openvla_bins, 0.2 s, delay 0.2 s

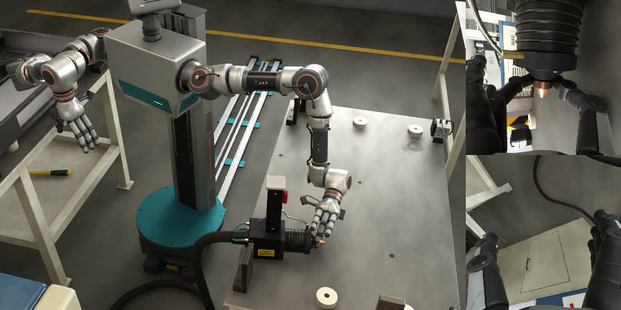R -500 -58 1540, 0 77 63, 81 37 -45, 126, tips 0 -75 145, 23 74 147, 0 74 147, -23 74 147. L 262 266 1505, -39 77 -51, 2 56 83, 21, tips 0 20 144, 23 -80 144, 0 -18 146, -23 -78 145. Base. Camera 1210, 0 -77 -63

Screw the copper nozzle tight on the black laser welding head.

128 128 128 128 128 128 255 128 128 128 128 128 128 128 128 128 128 128 128 128 128 127 160 130 126 51 128 130 128 128 128 128 128 127 128 128 128 128 128 128 128
